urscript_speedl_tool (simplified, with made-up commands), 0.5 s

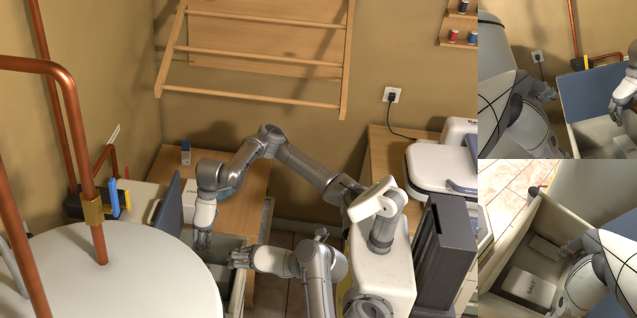R -46 1240 1157, 8 94 32, -25 33 -91, 104, tips 9 -10 133, 25 113 135, 6 112 136, -11 113 131. L 80 1041 869, -27 85 45, 95 32 -3, 104, tips 9 10 133, 25 -112 135, 6 -113 135, -11 -113 131. Camera 1595, 2 63 78, 100 -4 0

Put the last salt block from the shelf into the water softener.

right: speedl(in_tool([-0.039, -0.213, 0.080, -0.03, 0.16, 0.51]), a=5)
right: rq_move(0)
right: set_thumb([0.000, 0.000, 0.000])
right: set_index([0.000, 0.000, 0.000])
right: set_middle([0.000, 0.000, 0.000])
right: set_ring([0.000, 0.000, 0.000])
left: speedl(in_tool([0.001, 0.000, 0.000, 0.00, 0.00, 0.00]), a=5)
left: rq_move(0)
left: set_thumb([0.000, 0.000, 0.000])
left: set_index([0.000, 0.000, 0.000])
left: set_middle([0.000, 0.000, 0.000])
left: set_ring([0.000, 0.000, 0.000])
